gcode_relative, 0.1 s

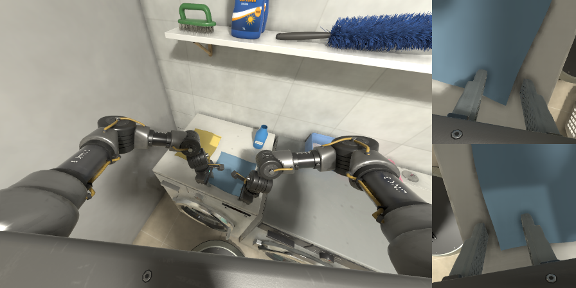R 399 -93 316, 13 18 -98, 95 -30 7, 40. L 457 67 316, 2 -22 -98, -97 24 -7, 40. Base. Head 5 50. Camera 126 7 1007, 64 6 -76, 9 -100 0

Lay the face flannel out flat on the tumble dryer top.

T1 G91 G1 X0.0 Y0.0 Z0.0 A0.0 B0.0 C0.0 S37.2
T2 G91 G1 X0.9 Y0.0 Z0.3 A0.0 B0.0 C0.0 S37.1
